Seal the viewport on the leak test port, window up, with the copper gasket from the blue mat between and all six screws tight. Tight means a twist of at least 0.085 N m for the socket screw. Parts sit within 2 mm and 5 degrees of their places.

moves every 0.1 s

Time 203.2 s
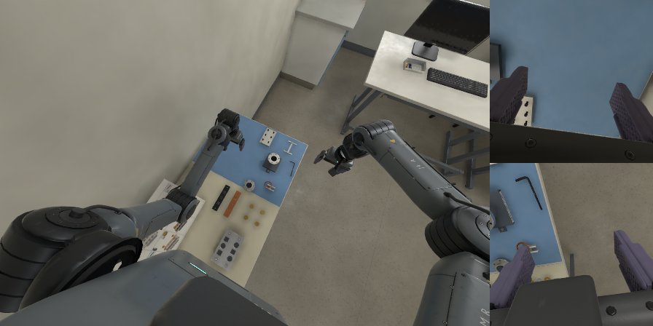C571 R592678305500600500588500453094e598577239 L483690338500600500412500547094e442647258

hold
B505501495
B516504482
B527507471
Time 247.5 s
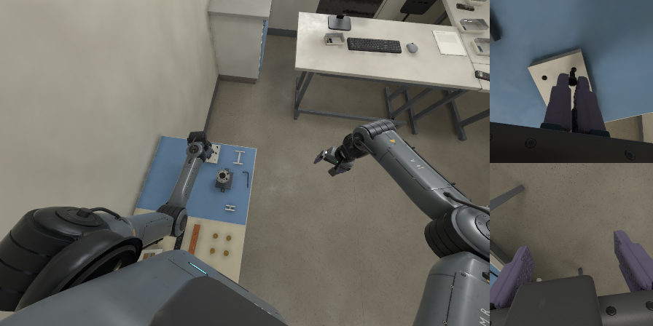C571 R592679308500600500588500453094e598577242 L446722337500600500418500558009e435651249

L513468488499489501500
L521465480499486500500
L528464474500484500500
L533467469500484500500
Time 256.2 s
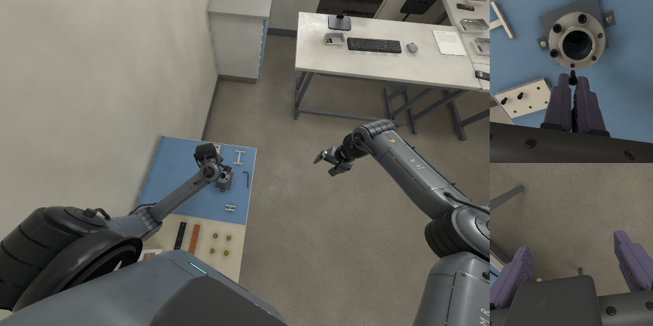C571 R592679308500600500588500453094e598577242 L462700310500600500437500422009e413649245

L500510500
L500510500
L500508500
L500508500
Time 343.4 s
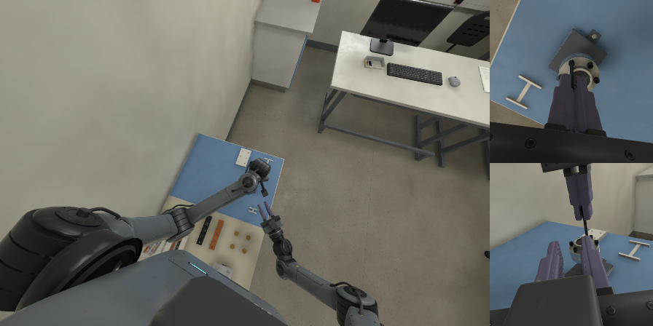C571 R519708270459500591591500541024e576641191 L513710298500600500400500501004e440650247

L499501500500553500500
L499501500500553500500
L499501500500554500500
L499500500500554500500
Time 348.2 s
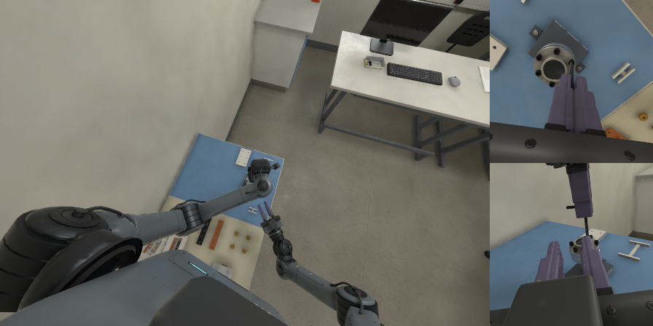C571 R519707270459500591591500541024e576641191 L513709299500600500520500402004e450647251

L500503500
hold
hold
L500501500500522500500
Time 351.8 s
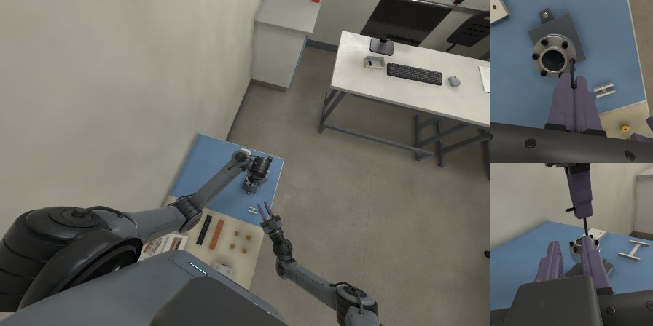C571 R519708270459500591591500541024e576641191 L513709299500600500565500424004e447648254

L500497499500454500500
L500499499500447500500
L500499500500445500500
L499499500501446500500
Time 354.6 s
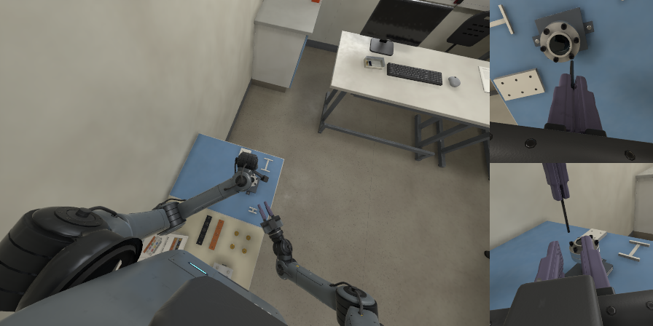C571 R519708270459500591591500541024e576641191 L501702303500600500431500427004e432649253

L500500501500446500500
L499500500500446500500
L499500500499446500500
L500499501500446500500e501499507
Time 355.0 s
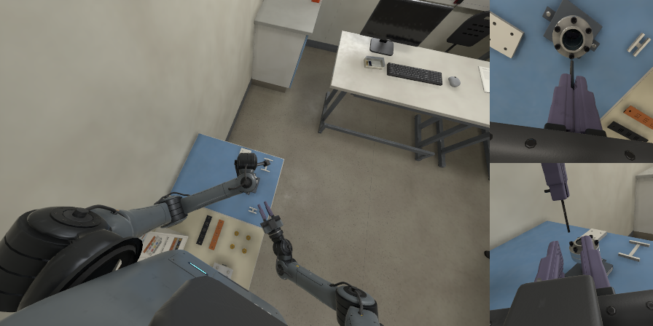C571 R519708270459500591591500541024e576641191 L501702303501600500518500402004e434648258

L500500500500450501500e499501500
L499500499500470500500
L500500500500490500500
hold
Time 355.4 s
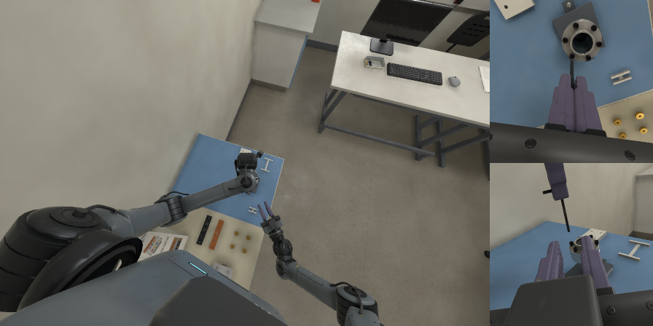C571 R519708270459500591591500541024e576641191 L501701303500600500561500421004e433648259

L501500500500500500500
L500501500
L499507500500501500500
L499513499500502500500
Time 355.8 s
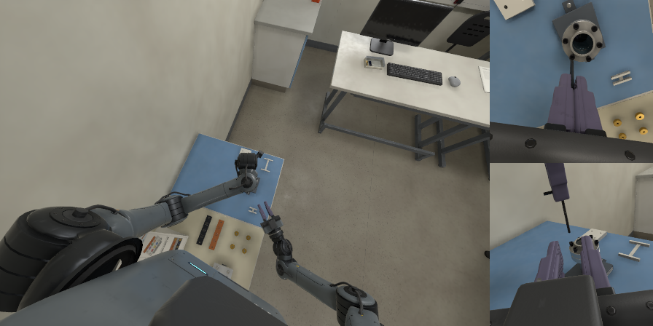C571 R519708270459500591591500541024e576641191 L501702303500600500561500421004e434649257

L500514499
L500512500
L500509501500500500500
L500508500
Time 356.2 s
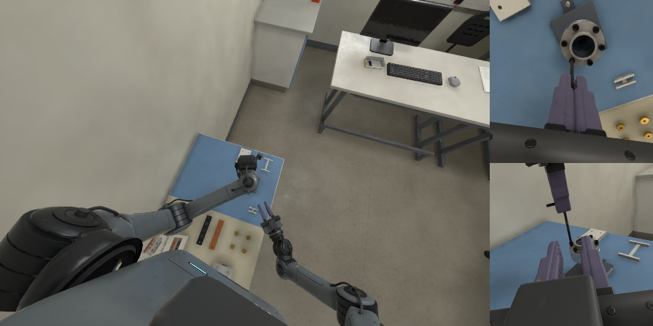C571 R519708270459500591591500541024e576641191 L501708303500600500560500420004e438649251

hold
L500501500
hold
hold
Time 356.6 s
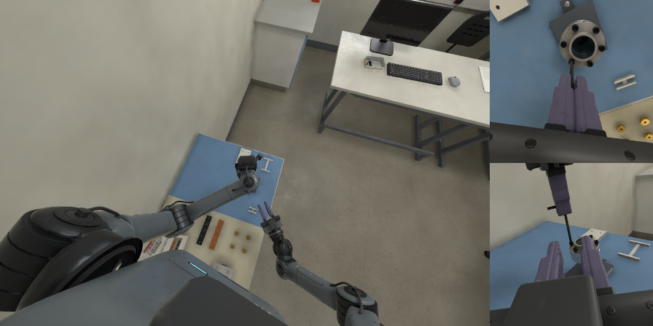C571 R519708270459500591591500541024e576641191 L501709303500600500560500420004e439649250

L500501500500523500500
L500501500500546500500
L500501500500553500500
L500501500500554500500
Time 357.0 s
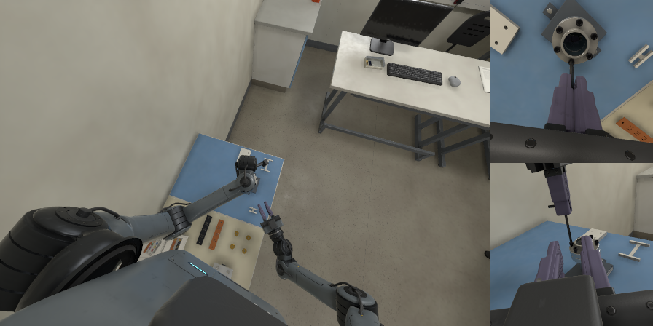C571 R519708270459500591591500541024e576641191 L501709303500600500510500400004e437650248

L500501500500554500500
L500501500500554500500
L500501500500554500500
L500500500500554499500
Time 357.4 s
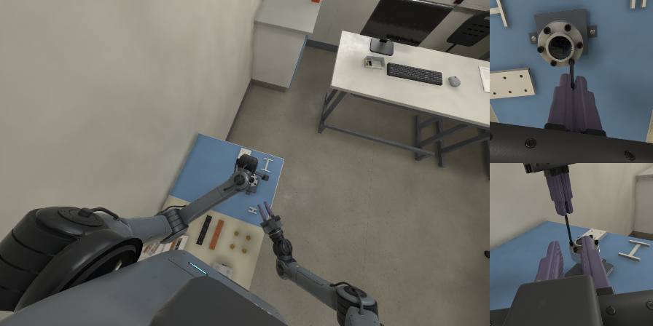C571 R519708270459500591591500541024e576641191 L501709303500600500434500425004e434650246

L500500500500554499500
L500501500501554500500
L500500500501554500500
L500500500500553500500
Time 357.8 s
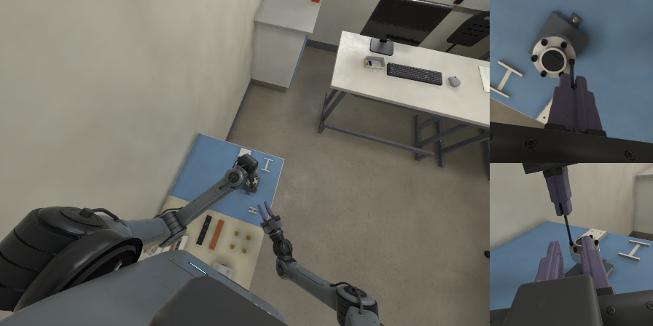C571 R519708270459500591591500541024e576641191 L501709303500600500400500498004e433650243

L500500500500553500500
L500500500500553500500
L500501500500553500500
L500501500500553500500
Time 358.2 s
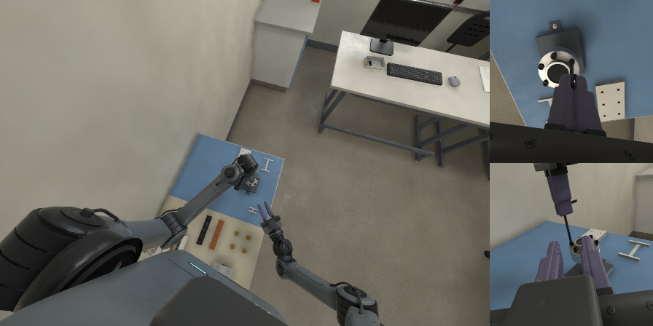C571 R519708270459500591591500541024e576641191 L501709303500600500430500572004e434650243

L499500500500554500500
L499500500500554500500
L499501500500553500500
L499501500500553501500
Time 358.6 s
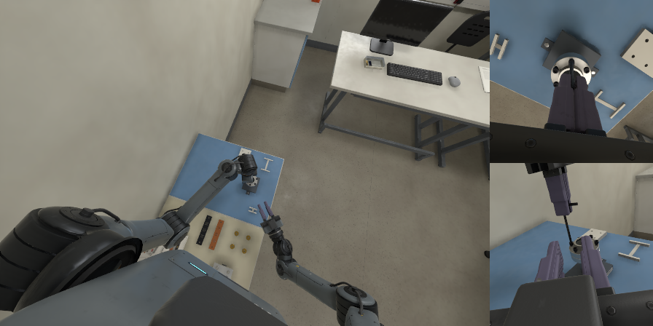C571 R519708270459500591591500541024e576641191 L501709303501600500506500600004e436650243

L499500500501553501500
L499500500500553500500
L499500501500553500500
L500501501500553501500e511498513
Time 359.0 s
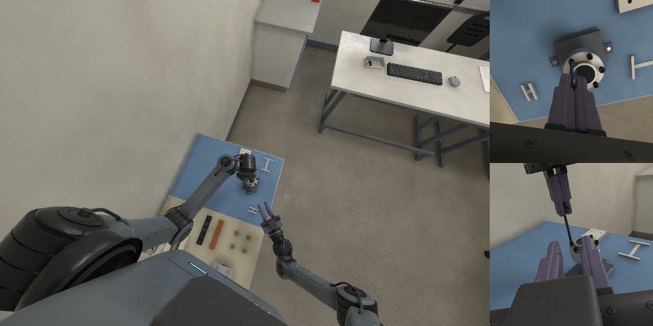C571 R519708270459500591591500541024e576641191 L501709303501600500570500572004e439650246

L500500501501554501500
L499500501500549500500e504499505
L499497500500524500500
L499493500501496501500
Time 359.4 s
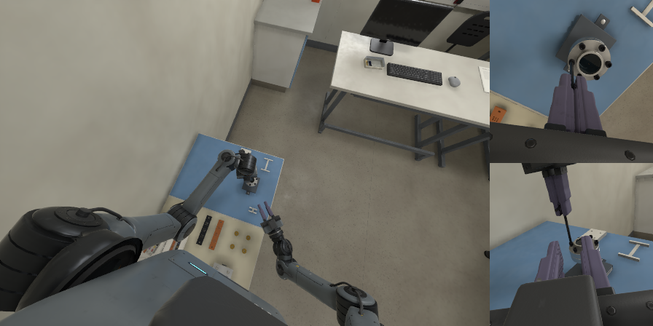C571 R519708270459500591591500541024e576641191 L501709303501600500600499506004e442649248

L500495500500472501500
L501498500500455500500
L500500499500448500500
L500500499500447500500
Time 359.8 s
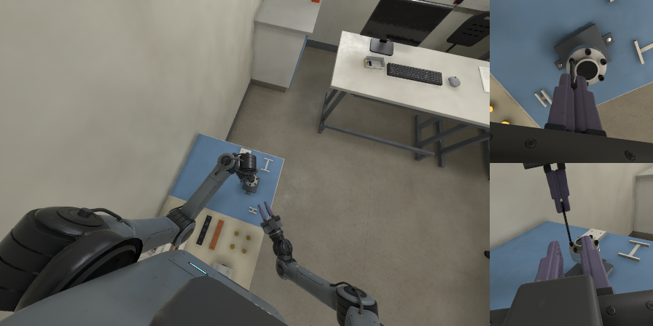C571 R519708270459500591591500541024e576641191 L501708303500600500585501552004e440650245

L500500500501448500500
L500500500501448500500
L500500500500448500500
L501500500500448500500
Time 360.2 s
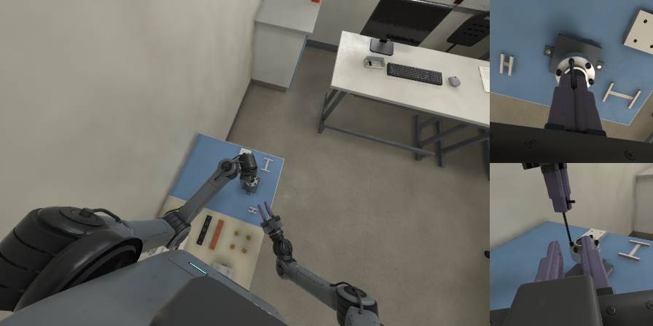C571 R519708270459500591591500541024e576641191 L501708303500600500521500598004e437650243

L501500500501448500500
L500500500501448500500
L500500500500447500500
L501499500500447500500
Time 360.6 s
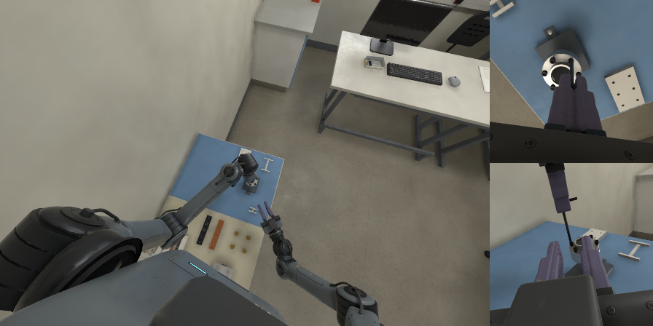C571 R519708270459500591591500541024e576641191 L501708303500600500436500577004e434650242

L501499500500448500500
L500500500501448500500
L500500500501448500500
L500500501500448500500
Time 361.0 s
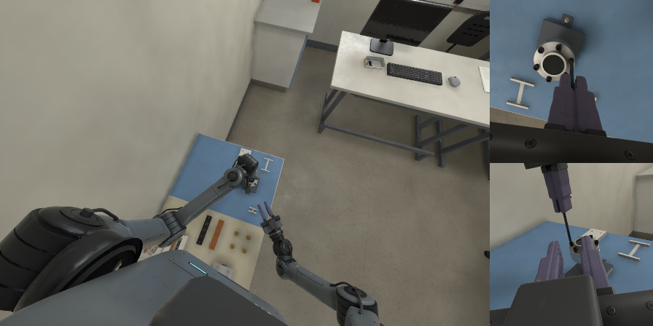C571 R519708270459500591591500541024e576641191 L501707303500600500400500507004e433650244

L500500501500448500500
L500500500500448500500
L500500500500448500500
L500500500500447500500
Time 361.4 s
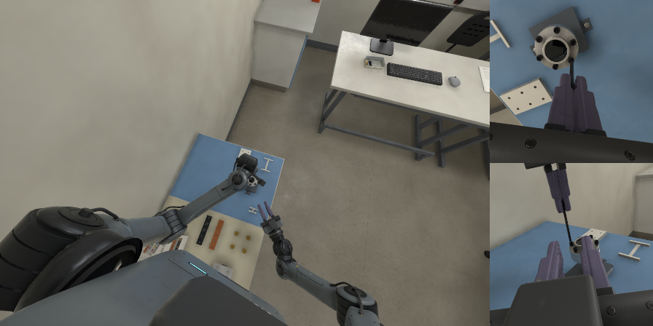C571 R519708270459500591591500541024e576641191 L501708303500600500425500433004e434650246

L500500500500447500500
L500500500500448500500
L500500500500448501500
L500500500500448501500
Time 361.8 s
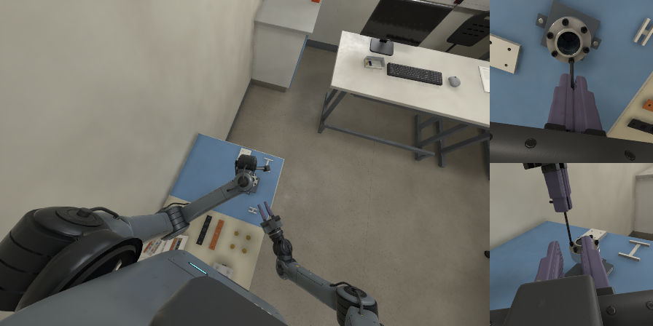C571 R519708270459500591591500541024e576641191 L501708303500600500497500400004e436650249

L500500500500448500500
L500500500500451500500
L500501500500470500500
L500503501
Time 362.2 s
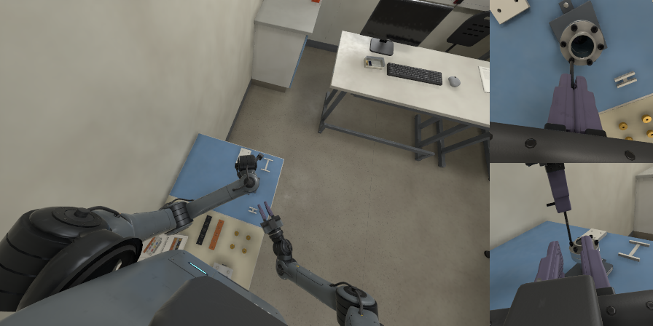C571 R519708270459500591591500541024e576641191 L501708303500600500557500418004e439649252

L500505499
L500505499
L499503500500500500500
hold
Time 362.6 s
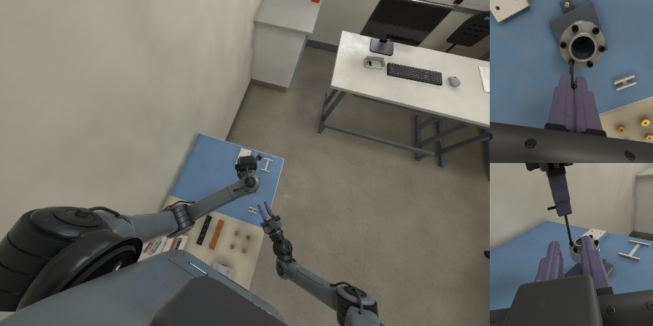C571 R519708270459500591591500541024e576641191 L501709303500600500560500420004e441649250

hold
L500500500500523501500
L500500500500546501500
L500501500500553500500
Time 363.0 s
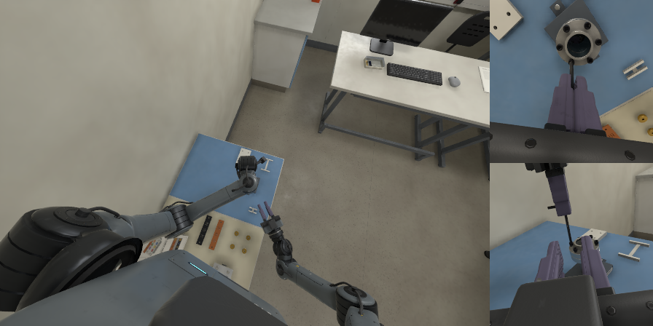C571 R519708270459500591591500541024e576641191 L501709303500600500529500404004e439649249

L500501500500554500500
L500501500500554500500
L500501500500554500500
L500501499500554500500
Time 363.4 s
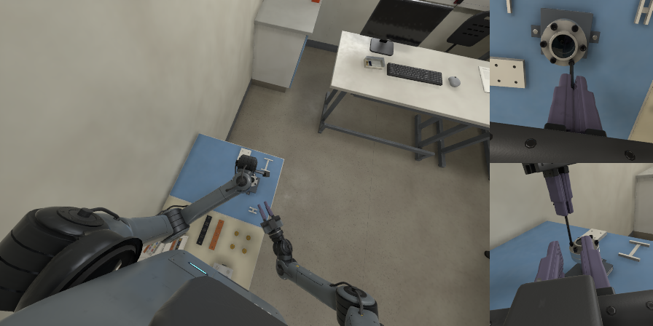C571 R519708270459500591591500541024e576641191 L501709303500600500460500409004e435650246

L500501500500554500500
L499501499501554500500
L499501500500554500500
L499501500500554500500
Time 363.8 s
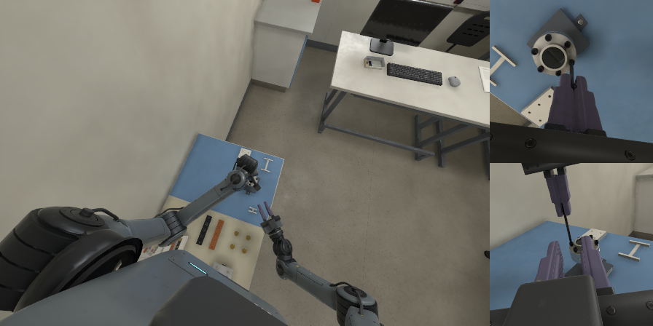C571 R519708270459500591591500541024e576641191 L501709303500600500402500478004e433650244

L500501500500553500500
L500500500501553500500
L499500500500553500500
L499501500500554500500
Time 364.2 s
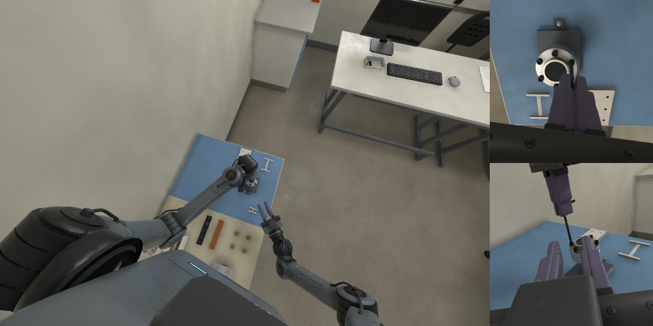C571 R519708270459500591591500541024e576641191 L501709303500600500417500556004e433650242

L500501500500554500500
L500501500500553500500
L500501500500553500500
L500501500500553500500
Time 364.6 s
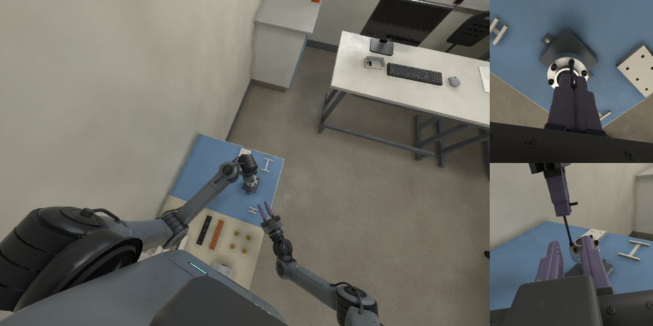C571 R519708270459500591591500541024e576641191 L501710303500600500485500599004e435650243

L499501500500553500500
L499501501500553500500e508499509
L500501501501553501500
L500501501501554501500
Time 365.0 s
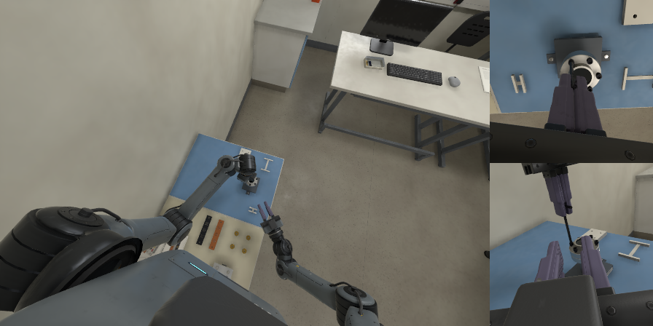C571 R519708270459500591591500541024e576641191 L501710303500600500562500578004e438650246

L499501501500554500500
L499501501500553500500
L500500500500548501500
L500497500
